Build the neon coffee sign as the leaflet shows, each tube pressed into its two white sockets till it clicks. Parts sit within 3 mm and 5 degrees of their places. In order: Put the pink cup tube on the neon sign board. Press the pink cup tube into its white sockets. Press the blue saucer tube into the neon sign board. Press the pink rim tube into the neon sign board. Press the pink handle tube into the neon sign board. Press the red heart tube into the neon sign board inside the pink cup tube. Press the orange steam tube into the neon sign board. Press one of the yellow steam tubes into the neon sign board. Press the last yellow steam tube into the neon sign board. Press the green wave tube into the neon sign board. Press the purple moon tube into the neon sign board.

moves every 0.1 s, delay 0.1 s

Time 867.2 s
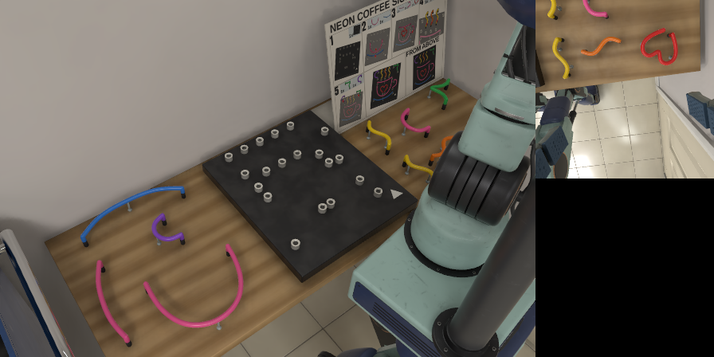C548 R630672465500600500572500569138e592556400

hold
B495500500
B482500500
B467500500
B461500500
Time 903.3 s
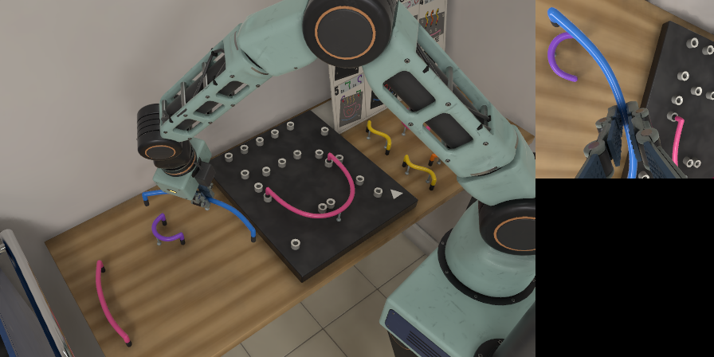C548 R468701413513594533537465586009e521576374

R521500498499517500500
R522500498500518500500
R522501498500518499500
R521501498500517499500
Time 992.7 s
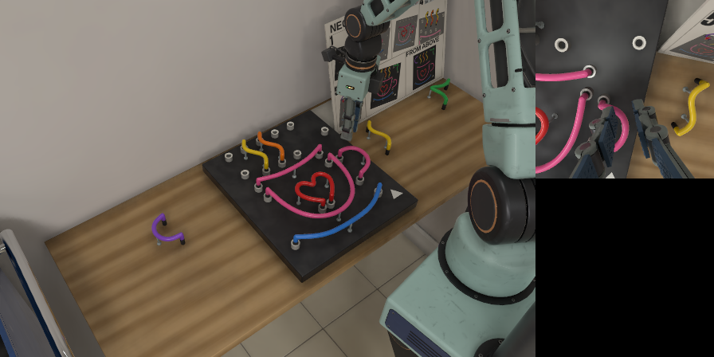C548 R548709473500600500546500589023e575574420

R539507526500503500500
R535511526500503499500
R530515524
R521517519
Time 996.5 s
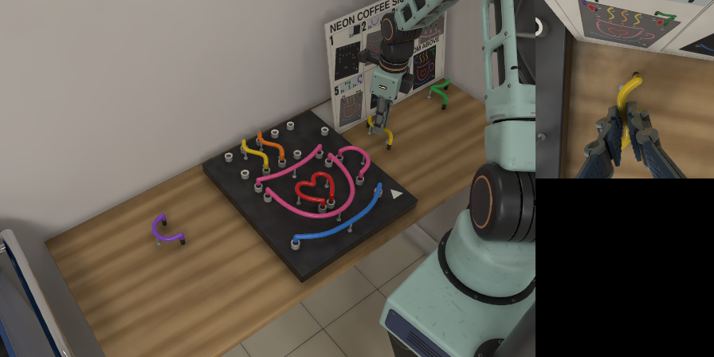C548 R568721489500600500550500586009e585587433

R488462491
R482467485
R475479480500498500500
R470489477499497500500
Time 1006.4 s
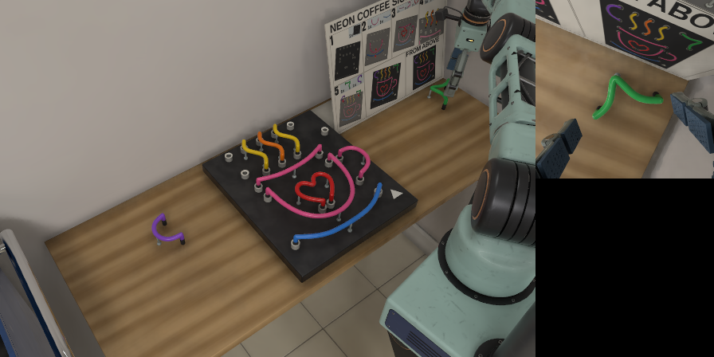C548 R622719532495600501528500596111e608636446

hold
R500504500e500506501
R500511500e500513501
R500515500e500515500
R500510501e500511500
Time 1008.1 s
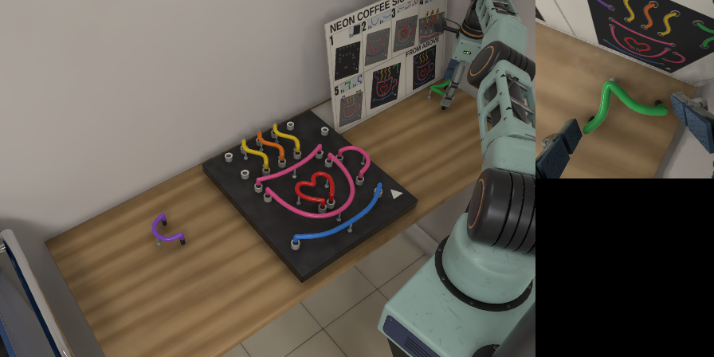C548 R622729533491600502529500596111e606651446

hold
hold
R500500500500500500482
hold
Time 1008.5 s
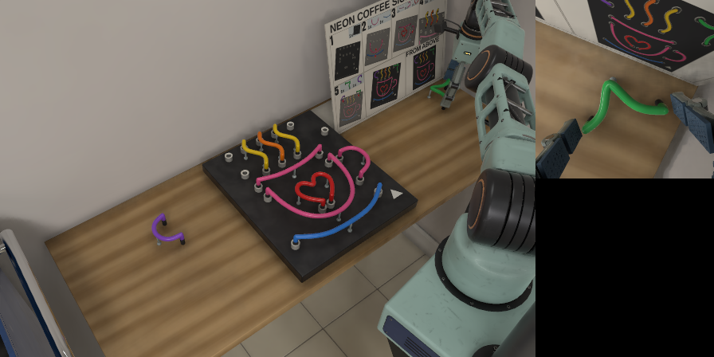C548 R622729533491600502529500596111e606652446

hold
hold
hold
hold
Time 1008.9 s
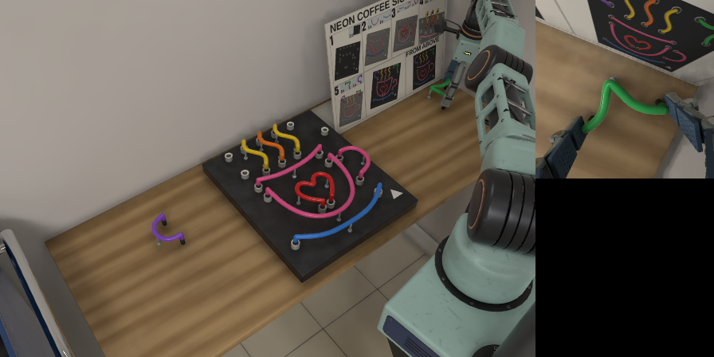C548 R622729533491600502528500596098e606652446

R500500500500500500494
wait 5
R500492500e508473498
R499483497e514452497
R497474491500503500500e517440492
R492471487500505500500
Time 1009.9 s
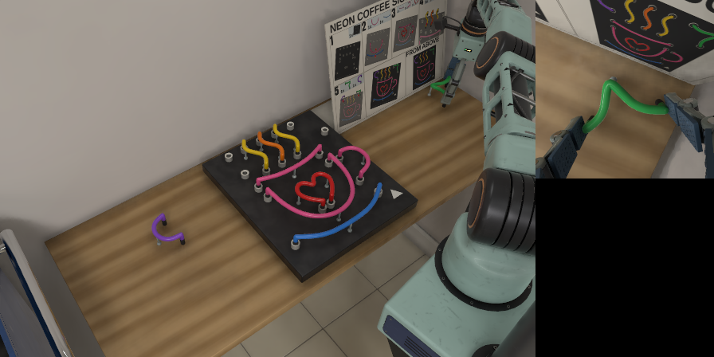C548 R622725532492600502529500596098e609642446

R487471481500506500500
R483475474500508501500
R478480470499510501500
R476484469498510501500
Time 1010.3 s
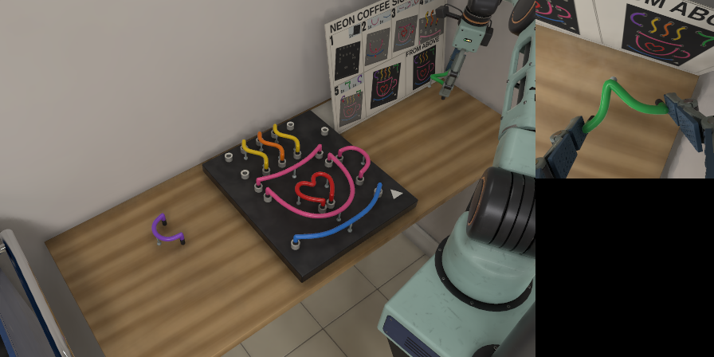C548 R617713525492600505538499593098e614614439

R473489469498510500500
R472491470499510500500
R470494472499512501500
R470496473499515501500
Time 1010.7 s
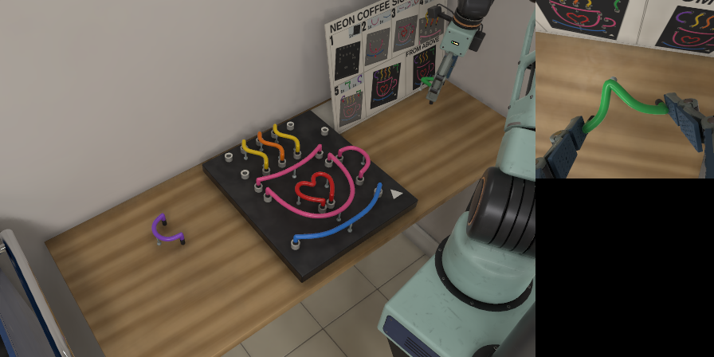C548 R606708511493600505552499585098e610596430

R470499473499516500500
R469499472499516500500
R469499473499516500500
R468498474500516500500
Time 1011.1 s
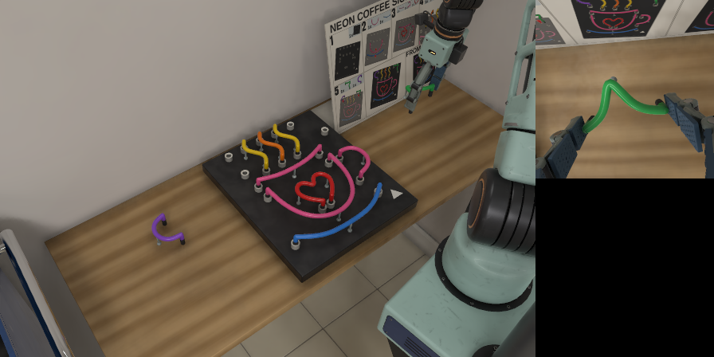C548 R593707499494600507571500571098e601585424

R468497474500515500500
R466496474499515501500
R467497476499516501500
R467499477499516500500
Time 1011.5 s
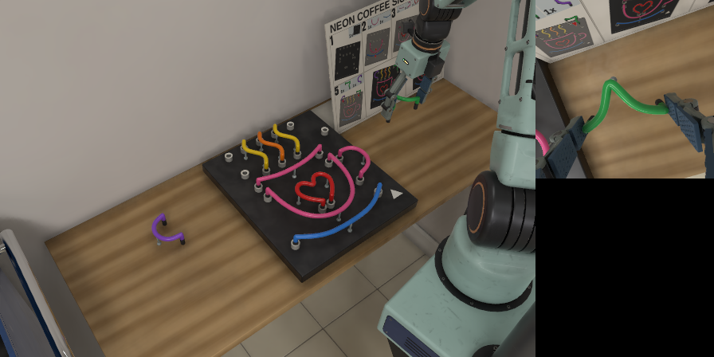C548 R578706488495600508586500552098e591576418

R467499477499516500500
R468499478499517500500
R468499479499518500500
R468499483500517500500
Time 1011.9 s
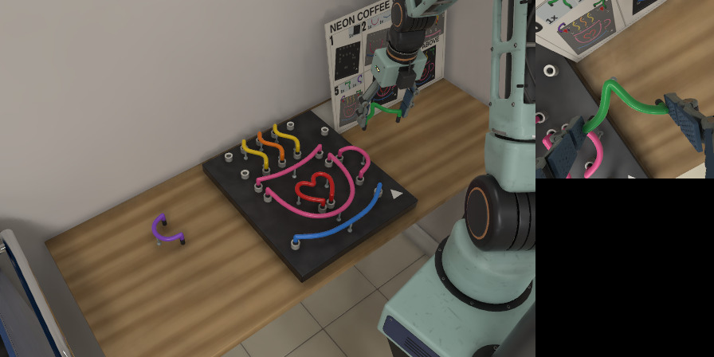C548 R564705478497600508596500528098e580572413

R466500487500517500500
R465501491499517501500
R464501494499518501500
R463499497500518500500
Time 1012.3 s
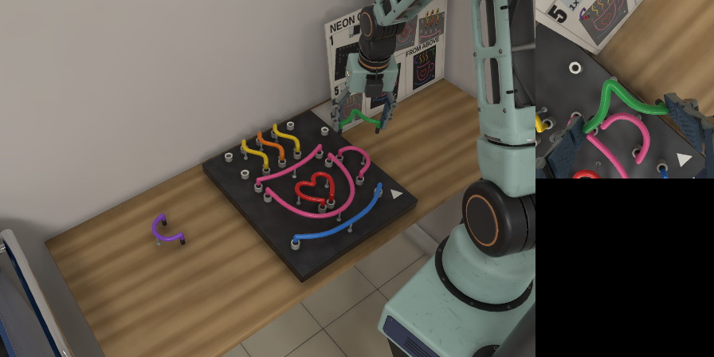C548 R550705472499600508600501502098e569571409

R468499498501514500500
R478501499500510500500
R490502500500506501500
R496501500
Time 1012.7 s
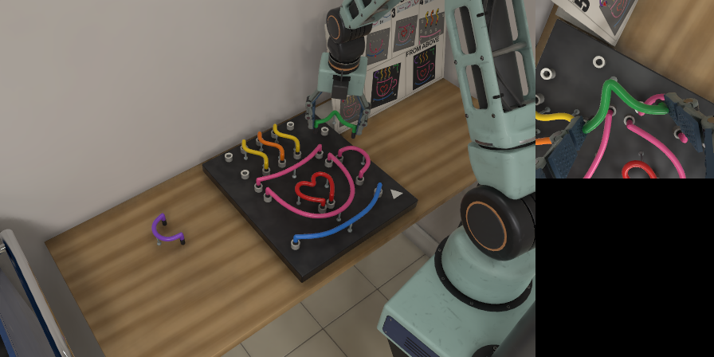C548 R536705470501600508598500480098e559573408

hold
R500500500500500500500
hold
R497500503
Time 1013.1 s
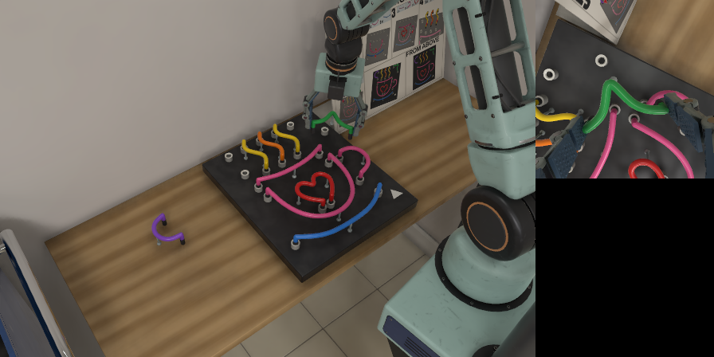C548 R535705470501600509598501478098e559573408

R494500507
R489501511
R486502515
R484502518
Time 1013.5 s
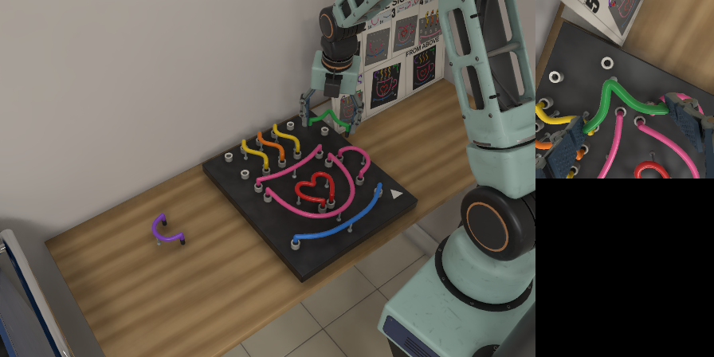C548 R533706473501600508598501478098e557574410

R485502519501500500500
R486503520
R487503521
R490505521
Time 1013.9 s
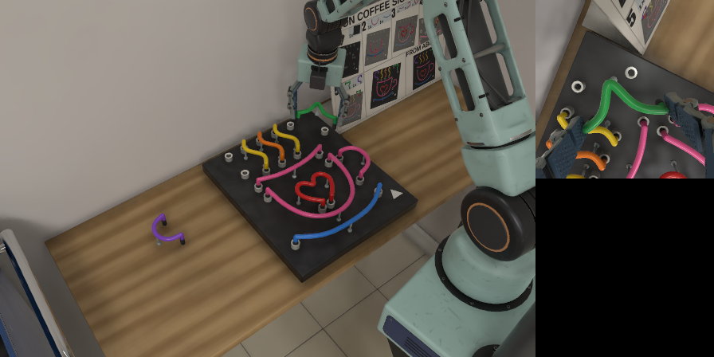C548 R526707481501600509598501478098e553580414

R493508520
R497513517501500500500
R500518512e500514513
R501518507
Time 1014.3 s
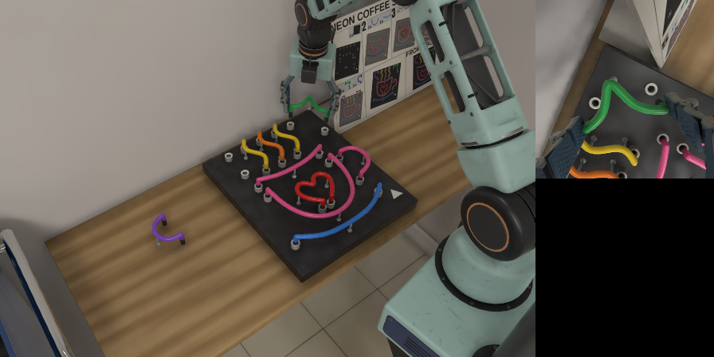C548 R523710490501600509598501478098e551587420

R501515504
R500509501
hold
hold
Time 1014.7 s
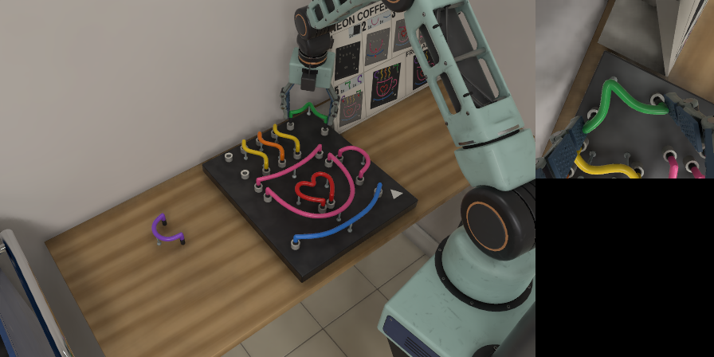C548 R523717492501600509598501478098e551591424

hold
hold
R500501500
R500502501
R500503501
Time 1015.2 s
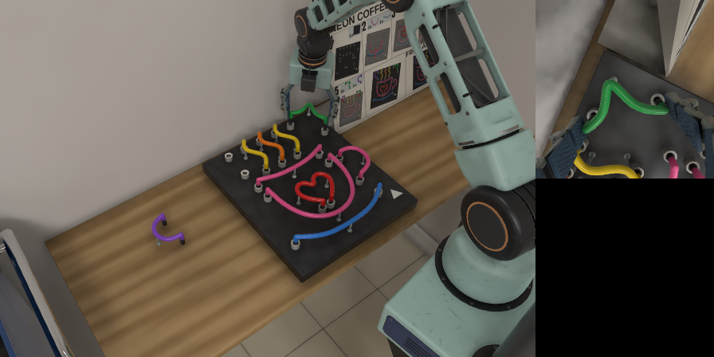C548 R523717492501600509598501478098e551591424

R500503500
R499503499
R499504499
R500504500500501499500
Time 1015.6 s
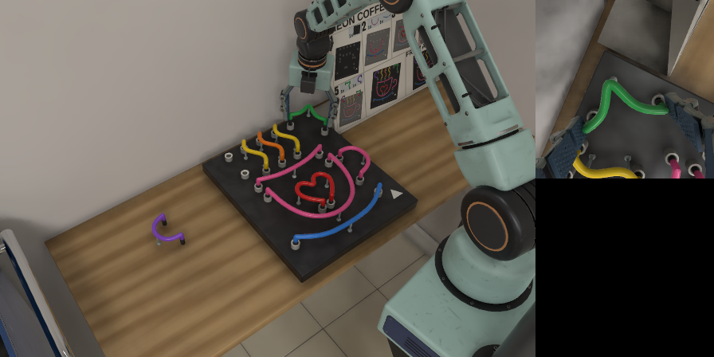C548 R523718492501600509598501478098e550592424

R500504500
R500505499500500500500
R500504499
R500503499
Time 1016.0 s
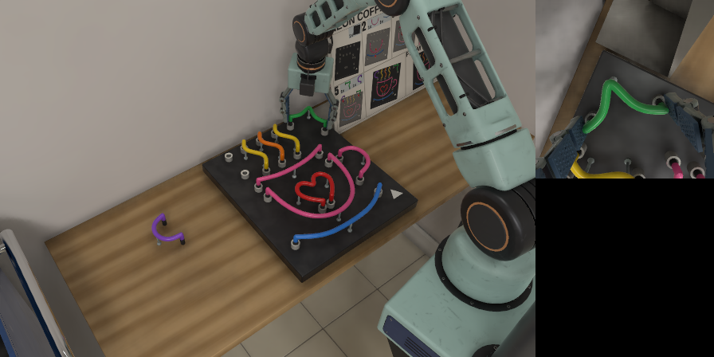C548 R523720492502600510597500478098e549593425

R500503499
R500503499
R500503499
R500503499
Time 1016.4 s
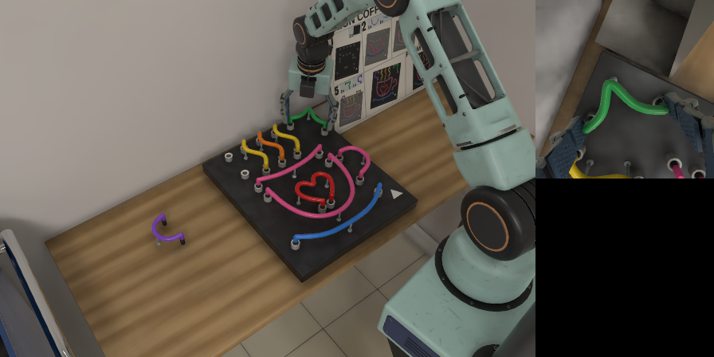C548 R523721492502599510597500478098e549593425

R500504499
R500505498
hold
R500506498
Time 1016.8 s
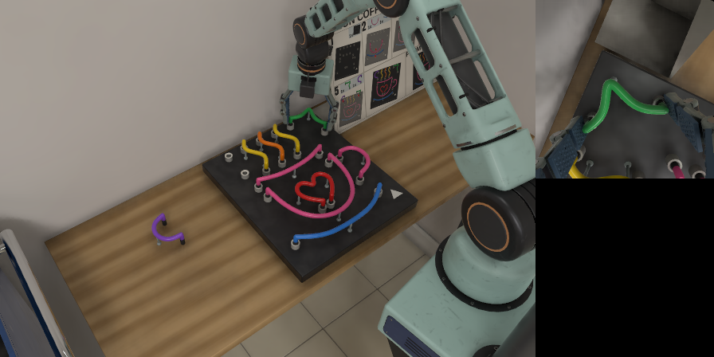C548 R523721492502599510597500478098e549594425

hold
hold
R500505498
R500504498499500500514
R500503498499500500510
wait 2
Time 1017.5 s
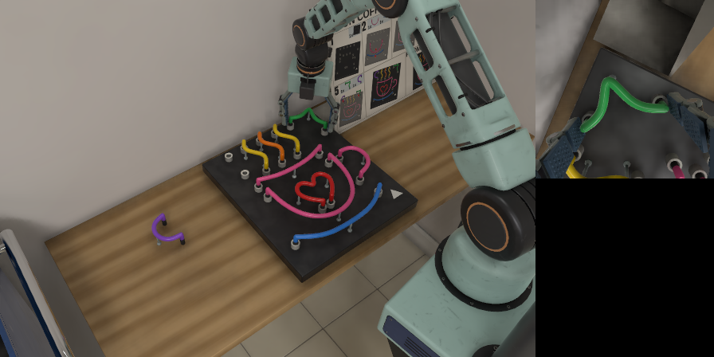C548 R523722491502600509597500478108e549594425

hold
R500496501
R500492500
R500485499
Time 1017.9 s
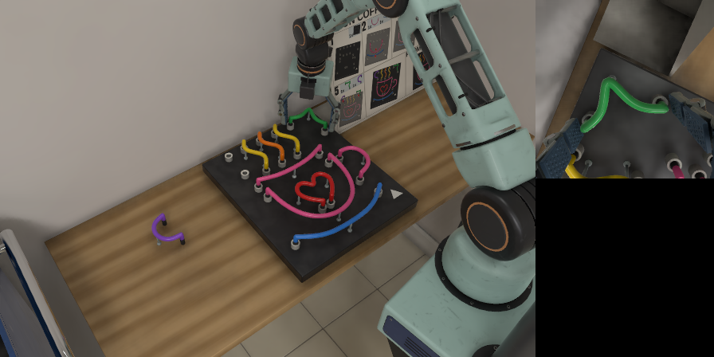C548 R523722492502600509597500478108e549594425

R500481497
R500479497
R499480497
R499487498500500500500
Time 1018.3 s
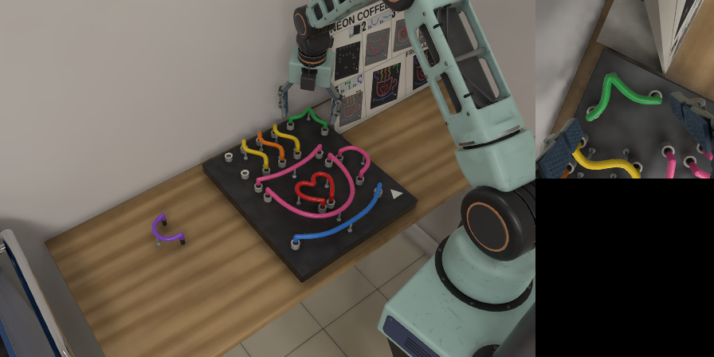C548 R523714491502600510597500478108e550589422

hold
hold
hold
R496497492499502500497
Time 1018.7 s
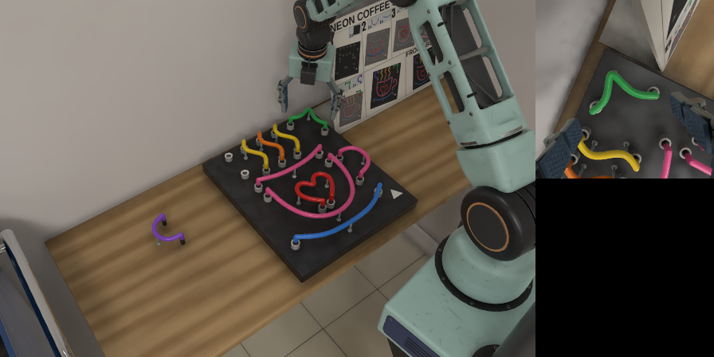C548 R523711490502600510597500478108e551587421

R490495483498505501494
R485492472498507501500
R481492465497509501497
R476493463497510501500
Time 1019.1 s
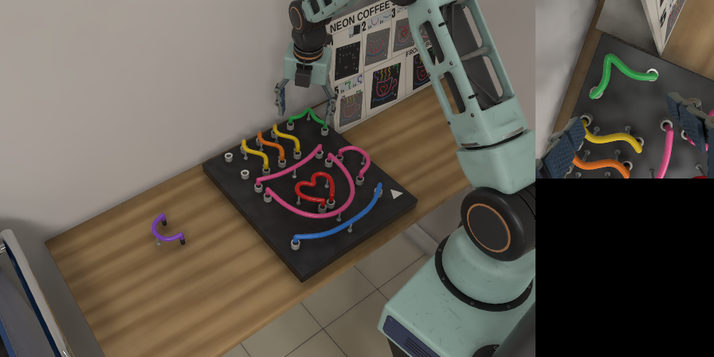C548 R519709483501600507596501471102e549584417

R471496465497510501500
R466500466497509500500
R463502467498508500500
R462501468499508501500
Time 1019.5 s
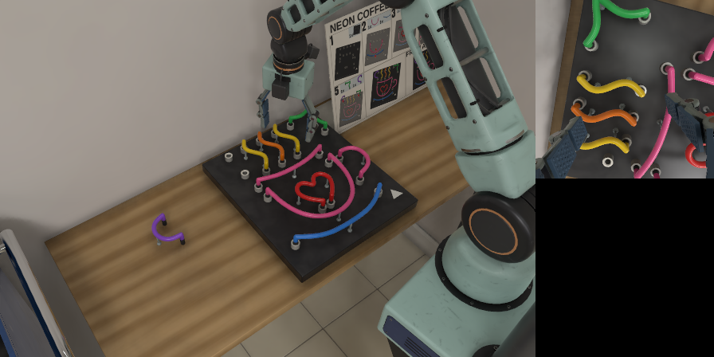C548 R507707468501600503591501458100e543581409

R464499470499509501497
R465499472499509500500
R465501472499508500500
R465501471499508501500
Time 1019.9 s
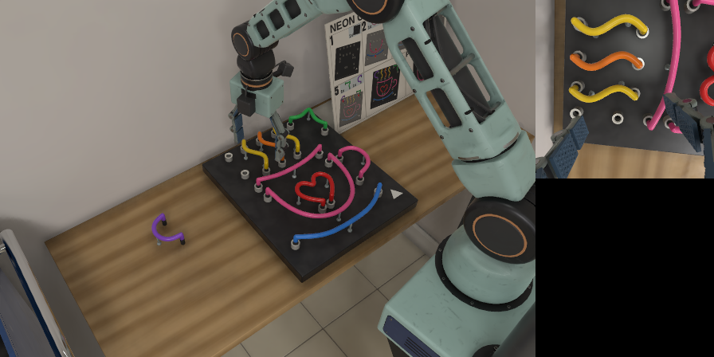C548 R491707454501600502584500446097e535581401

R465501470500508501500
R464501471500508501500
R463503471499508501497
R465503471499508501500e484509488
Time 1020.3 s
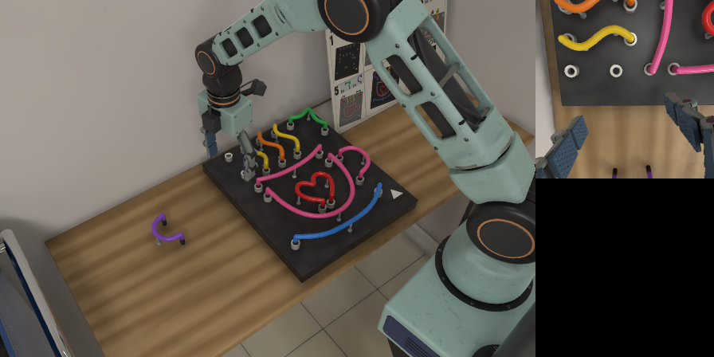C548 R475707441500600502577501436097e527584394

R466502469499508501500e485508487
R466504468500507501500e484510486
R465508470500504500500
R467516472500502500500
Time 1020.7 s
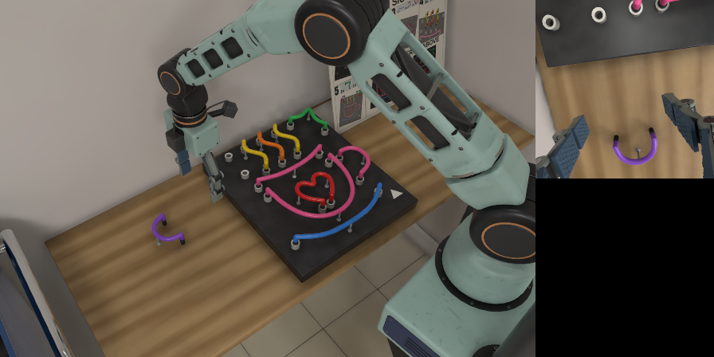C548 R460709428500600501568501427094e520588388

R470522474
R476521479
R483515486
R492507494
